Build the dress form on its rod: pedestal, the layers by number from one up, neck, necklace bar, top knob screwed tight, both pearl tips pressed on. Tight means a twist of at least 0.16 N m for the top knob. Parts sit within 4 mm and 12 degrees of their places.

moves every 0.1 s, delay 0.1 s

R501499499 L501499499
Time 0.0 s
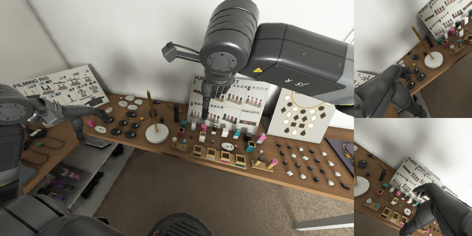C543 R525557327499600499534501594096t515488623i521606624m504606625r487607622l472604602e590528280 L421582324500600501465501406096t515512623i521394624m504394625r487393622l472396602e380592263 E520539

E509500
E533499
E567498
E600497
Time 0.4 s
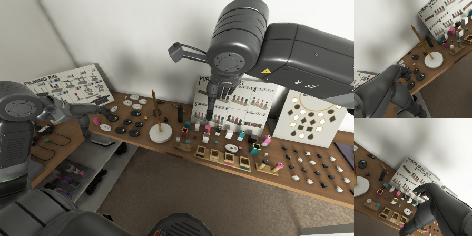C542 R536557324499600499544501590096t515488623i521606624m504606625r487607622l472604602e596529270 L431582332501600501455501410096t515512623i521394624m504394625r487393622l472396602e384593276 E526539

E625497
E636497
E631497
E610497
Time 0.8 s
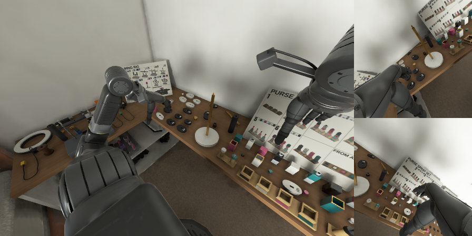C540 R579558293498600500584501555096t515488623i521606624m504606625r487607622l472604602e604529216 L494583353501600500416501446096t515512623i521394624m504394625r487393622l472396602e425593329 E557538

E577498
hold
hold
hold
